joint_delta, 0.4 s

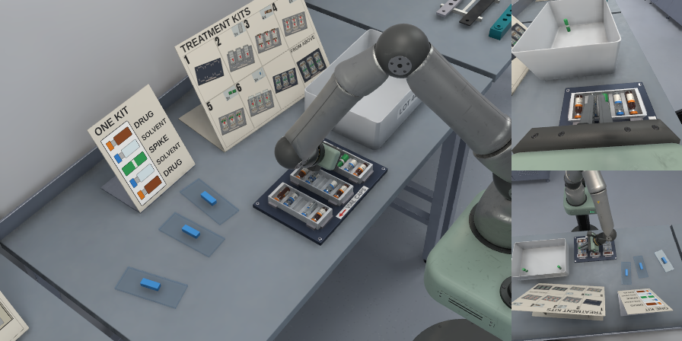R joints -24 39 3 111 -51 69 152, 476 40 55, 2 -78 -63, -100 -3 0, 7. Torso joints 525. Camera -238 1083 1312, 48 -50 -72, -77 -64 -6

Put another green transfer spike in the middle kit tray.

R512538489434497506466493
